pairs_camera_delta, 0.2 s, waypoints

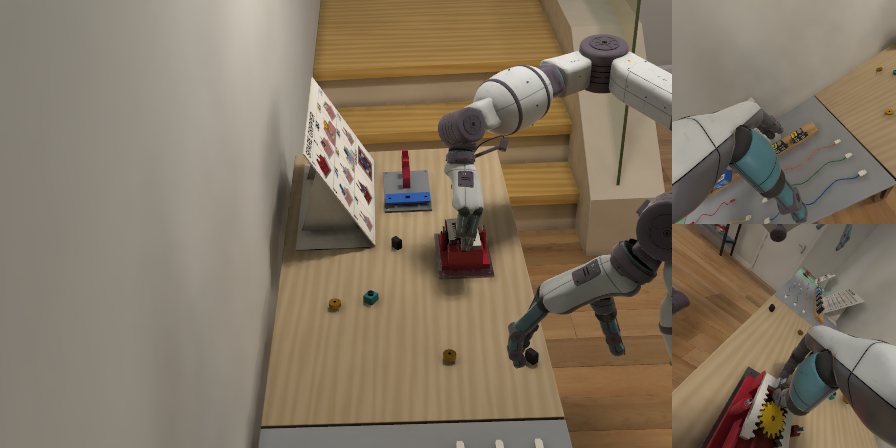R 292 34 2071, -2 87 50, -5 50 -87, 8, tips 22 37 153, 24 75 155, 9 56 79. L 339 181 1347, 7 84 54, 100 -5 -5, 119, tips 21 14 152, 30 -130 154, 6 -130 154. Base. Camera 1257, -7 -84 -54

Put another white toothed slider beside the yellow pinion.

R: position x=+0 y=+0 z=+1 grip=+10 thumb thumb_x=+0 thumb_y=-6 thumb_z=+0 index index_x=-1 index_y=+7 index_z=-1 middle middle_x=+0 middle_y=-1 middle_z=+4 | L: position x=+0 y=+0 z=+0 | base forward=+0 left=+0 turn_left=+0.0
